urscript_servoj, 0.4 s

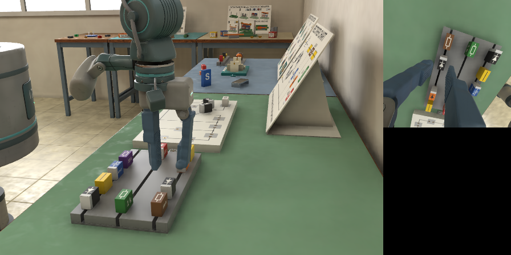R joints 53 54 94 1 32 -111, 383 -468 83, 0 1 -100, -84 54 1, 32. Torso joints 280. Base. Camera 221 -1076 356, 33 89 -32, 94 -35 -2
servoj([0.9272, 0.9434, 1.6386, 0.0116, 0.5638, -1.9429])
rq_move(165)
set_torso([0.280])
set_base([0.000, 0.000, 0.0000])

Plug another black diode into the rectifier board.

servoj([0.9313, 0.9572, 1.6343, -0.0047, 0.5437, -1.9311])
set_base([0.000, 0.000, -0.0002])
